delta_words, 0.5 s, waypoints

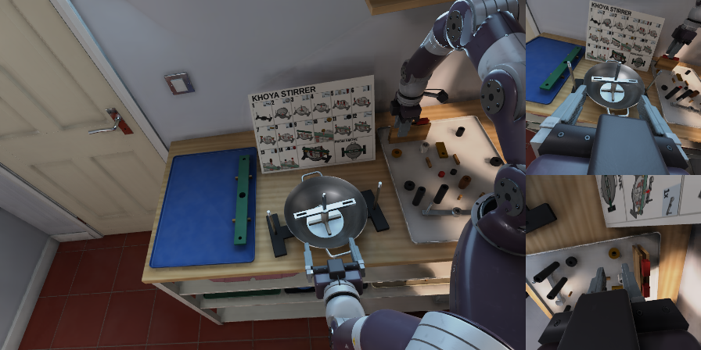R 316 790 703, -1 100 -1, -2 1 100, 30. L 35 709 283, -5 40 91, 100 0 5, 94. Base. Camera 937, -14 80 58, 98 18 0

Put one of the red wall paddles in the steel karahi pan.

R right 28 down 17 away 69 tipaway 0 L right 0 B500500500
